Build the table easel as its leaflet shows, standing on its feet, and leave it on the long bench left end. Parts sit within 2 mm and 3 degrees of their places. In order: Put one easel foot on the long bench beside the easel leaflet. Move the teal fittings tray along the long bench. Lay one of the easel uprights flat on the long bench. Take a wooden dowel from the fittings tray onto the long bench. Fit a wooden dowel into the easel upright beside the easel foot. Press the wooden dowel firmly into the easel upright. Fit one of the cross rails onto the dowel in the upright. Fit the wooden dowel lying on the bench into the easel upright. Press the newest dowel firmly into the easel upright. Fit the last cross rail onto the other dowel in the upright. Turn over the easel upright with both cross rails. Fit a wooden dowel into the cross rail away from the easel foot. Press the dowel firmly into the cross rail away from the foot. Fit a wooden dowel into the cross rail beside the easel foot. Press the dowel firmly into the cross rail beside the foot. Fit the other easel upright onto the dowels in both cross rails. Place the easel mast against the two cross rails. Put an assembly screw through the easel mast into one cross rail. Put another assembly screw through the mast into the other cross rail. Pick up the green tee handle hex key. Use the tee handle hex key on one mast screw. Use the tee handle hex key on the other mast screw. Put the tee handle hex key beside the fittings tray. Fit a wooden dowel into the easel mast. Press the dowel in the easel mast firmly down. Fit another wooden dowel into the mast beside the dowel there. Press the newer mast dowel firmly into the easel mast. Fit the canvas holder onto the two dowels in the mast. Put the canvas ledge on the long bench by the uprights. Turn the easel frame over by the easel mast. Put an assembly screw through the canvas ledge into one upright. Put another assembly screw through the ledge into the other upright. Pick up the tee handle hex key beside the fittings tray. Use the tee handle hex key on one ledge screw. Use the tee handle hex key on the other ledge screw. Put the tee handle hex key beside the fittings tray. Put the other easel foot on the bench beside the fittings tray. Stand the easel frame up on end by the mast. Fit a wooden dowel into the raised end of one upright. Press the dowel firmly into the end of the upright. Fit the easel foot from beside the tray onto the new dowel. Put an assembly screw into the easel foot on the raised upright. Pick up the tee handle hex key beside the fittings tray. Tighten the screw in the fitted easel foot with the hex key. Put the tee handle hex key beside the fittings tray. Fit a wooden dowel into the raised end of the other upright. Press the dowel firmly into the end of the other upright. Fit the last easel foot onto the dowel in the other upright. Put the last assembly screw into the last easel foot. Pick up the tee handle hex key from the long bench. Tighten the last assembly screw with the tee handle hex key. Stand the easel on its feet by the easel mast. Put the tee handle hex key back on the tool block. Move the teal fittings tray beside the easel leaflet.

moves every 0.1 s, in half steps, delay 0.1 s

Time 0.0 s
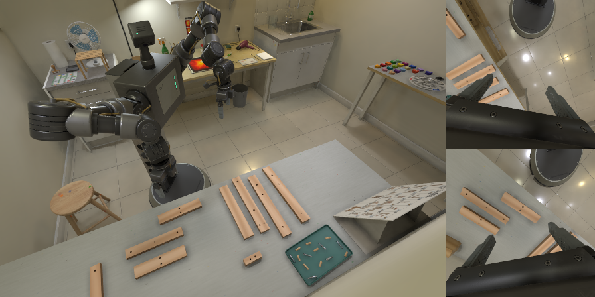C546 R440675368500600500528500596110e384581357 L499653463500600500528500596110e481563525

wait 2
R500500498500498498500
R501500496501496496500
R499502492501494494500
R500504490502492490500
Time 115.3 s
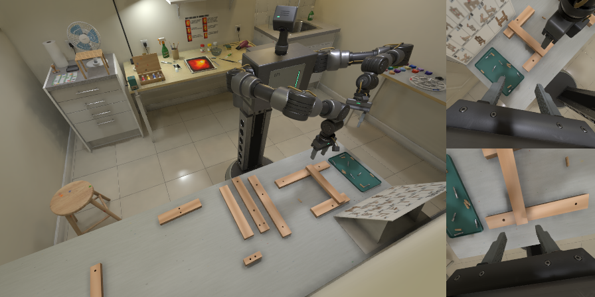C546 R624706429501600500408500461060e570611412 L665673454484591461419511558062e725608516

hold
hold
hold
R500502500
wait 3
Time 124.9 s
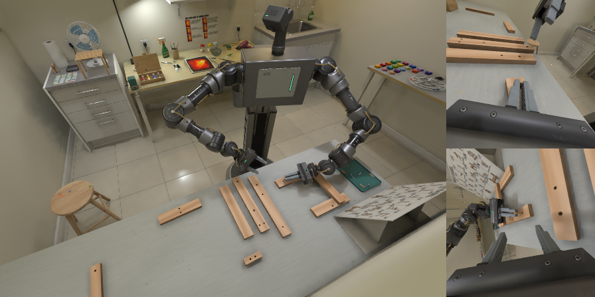C546 R548711415581558490442577473060e438645443 L580730410407538496495500600006e686675454

L500504502
hold
hold
hold
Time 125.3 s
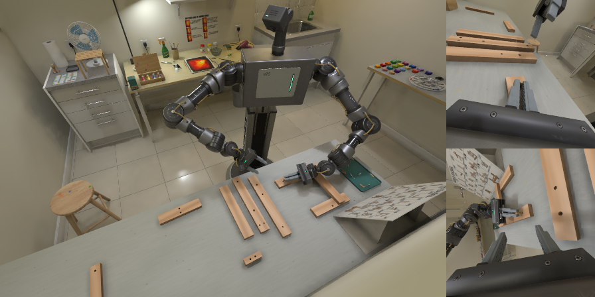C546 R548711415581558490442577473060e438645443 L580731410408538496495500600006e686675454

L498502500
L496504499
L496506499
L498508500
L500512500
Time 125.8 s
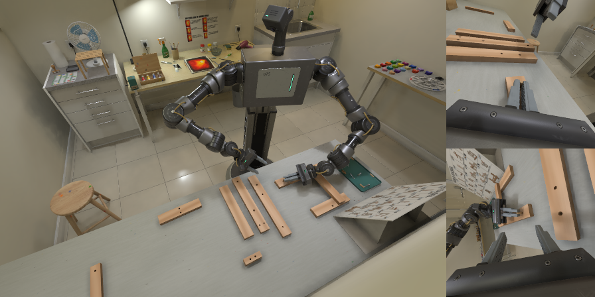C546 R548711415581558490442577473060e438645443 L580732410408538496495500600006e685676454

L500516502
L500514502
L500514502500500498500
L500514502
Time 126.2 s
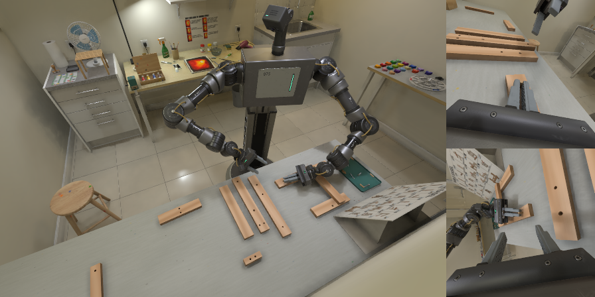C546 R548711415581558490442577473060e438645443 L580734410407537496495500600006e684677454

hold
L498506500
L498500500
hold
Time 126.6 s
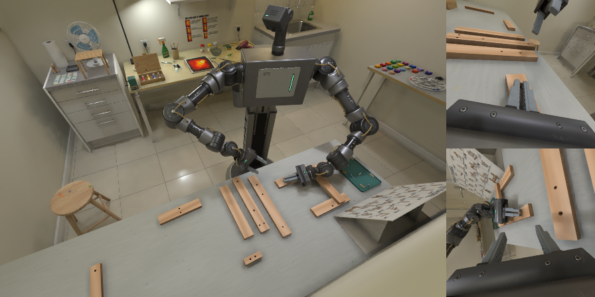C546 R548711415581558490442577473060e438645443 L580734410407538496495500600006e684677454

hold
hold
L500498500500500500514
L500498500500500500508
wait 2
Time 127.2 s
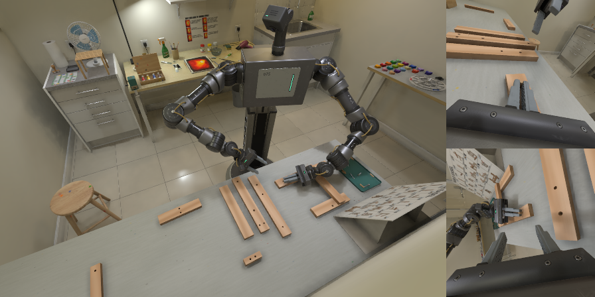C546 R548711415581558490442577473060e438645443 L580734410408538496495500600014e684676454

hold
L500494500
L498486500
L496474497
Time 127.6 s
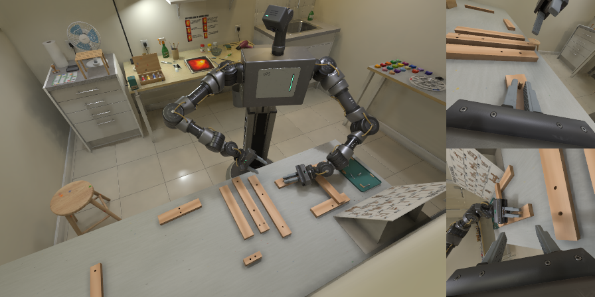C546 R548711415581558490442577473060e438645443 L579733410408538496495500600014e684676453

L495472493499500504500
L492482488499500506500
L491498484501500508500
L492512488501500506500
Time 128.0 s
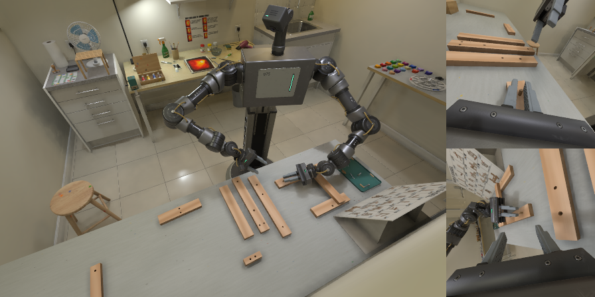C546 R548711415581558490442577473060e438645443 L578729409407536496495500600014e685675453

L495520493
L498524500
L500532502
L500534502
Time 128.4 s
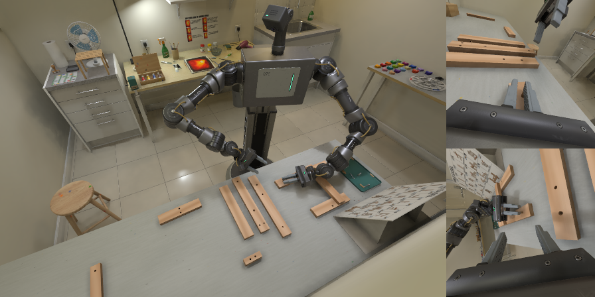C546 R548711415581558490442577473060e438645443 L577731407405532496496500600014e682677452

L500532502
hold
L502522502
L502508502
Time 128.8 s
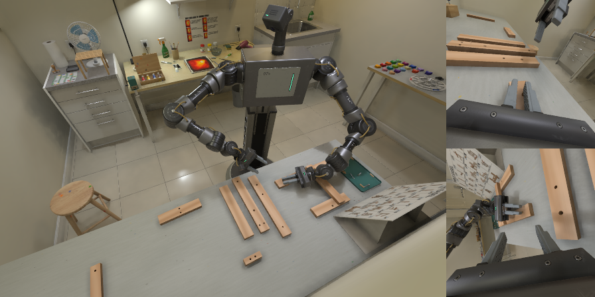C546 R548711415581558489442577473060e438645443 L577732407405531496496500600014e681678453

L502492502
L502482502
L502474500
L502482502498500500500
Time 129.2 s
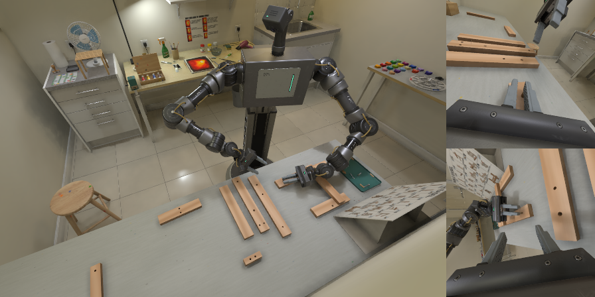C546 R548711415581558490442577473060e438645443 L577729407406534496495500600014e683676452

hold
hold
hold
hold
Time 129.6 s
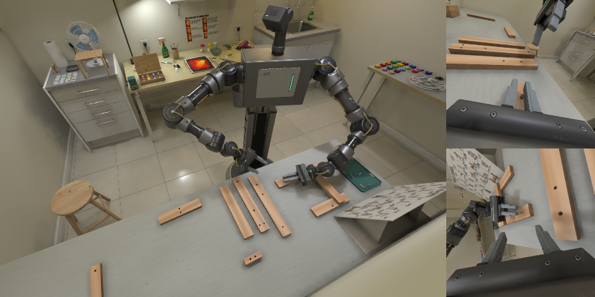C546 R548711415581558490442577473060e438645443 L577728407406534495495500600014e684676453

L500476500
L500456500
L500460498
hold
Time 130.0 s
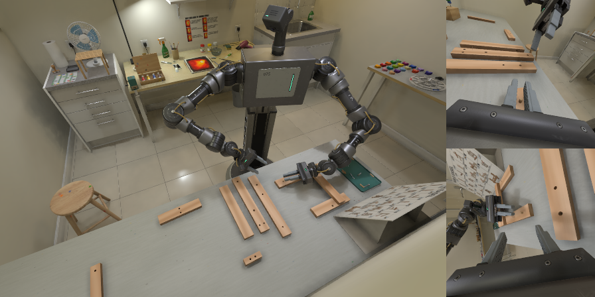C546 R548711415581558490442577473060e438645443 L577723407406534495495500600014e686673452

hold
hold
hold
B500500496
B500500488
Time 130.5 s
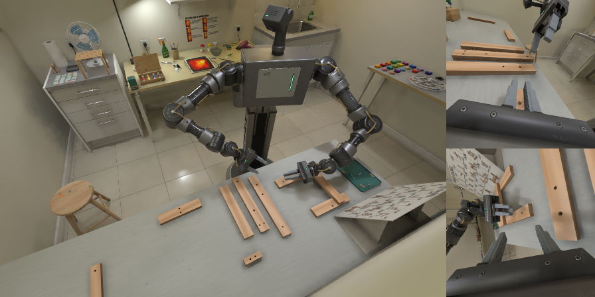C546 R548711415581558490442577473060e438645444 L577722407406534496495500600014e685673452

B500500479
B500500471
B500500464
R498498502 L498500502 B500500457
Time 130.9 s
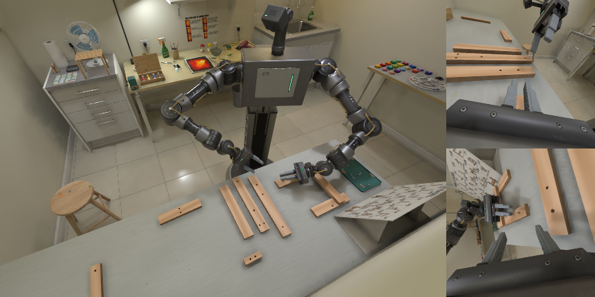C546 R541711416580558485440577476060e434645451 L571722407406533501501500600014e681673446

B500500450
R498500502 B500500443
B500500437
B500500433
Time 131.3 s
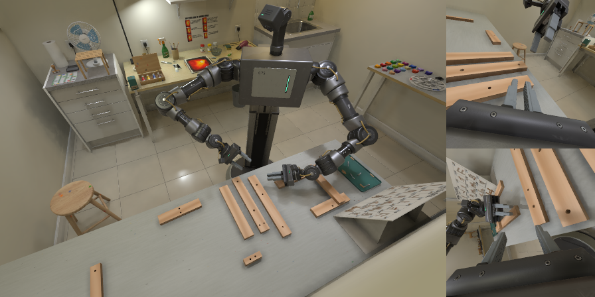C546 R525711422577558473437577485060e423644472 L552722408407533515516500599014e667673430

B500500428
B500500425
B500500421
L498500502 B500500420
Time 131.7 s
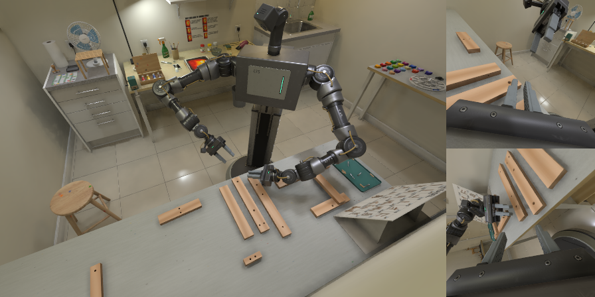C546 R502711434569558457436577499060e414644505 L526722414412533535537500593014e643673410

B500500417
B500500417
B500500418
B500500420
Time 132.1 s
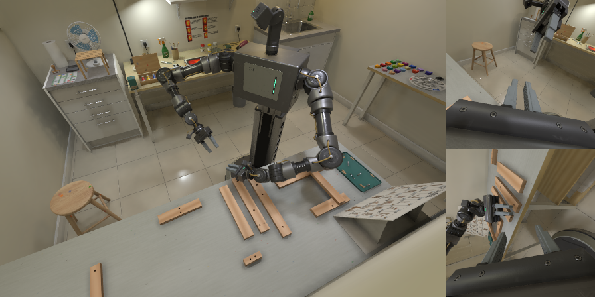C546 R478711455555558440438577517060e414645553 L496722431425533558561500579014e603673393

R500498500 B500500422
B500500425
B500500429
B500500433
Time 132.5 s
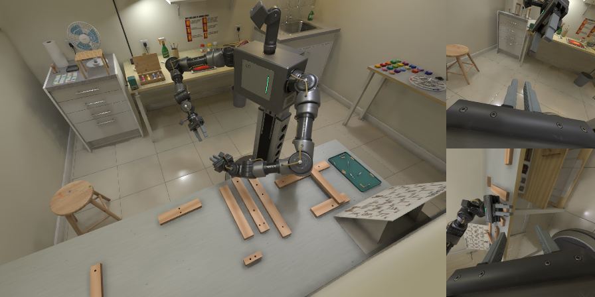C546 R465711476541558430443577529060e420644580 L477722448439534572576500565014e578673389

B500500439
L502498498 B500500446
R502500498 B500500452
B500500460
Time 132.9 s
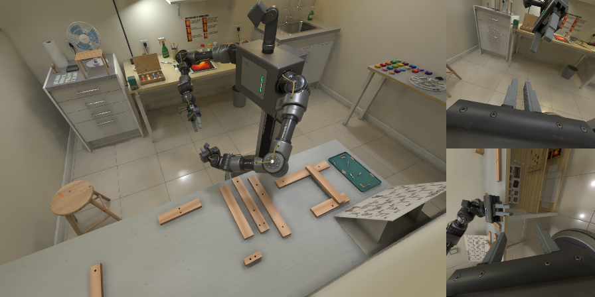C546 R456711496527558423449577540060e432644607 L463722466454534582587500549014e552673390

L500500498 B500500467
R500500498 B500500474
B500500482
R501500496 L500500498 B500500491
